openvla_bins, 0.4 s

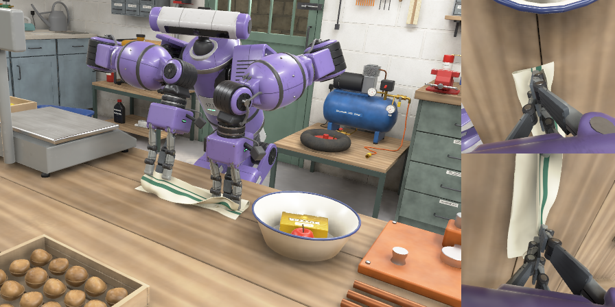R -180 44 1124, -21 98 3, -40 -6 -91, 0. L -9 110 1067, -6 94 35, -45 29 -84, 0. Camera 1264, 7 -95 -31

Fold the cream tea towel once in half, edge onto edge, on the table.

128 127 126 116 126 132 2 128 128 128 128 128 128 0
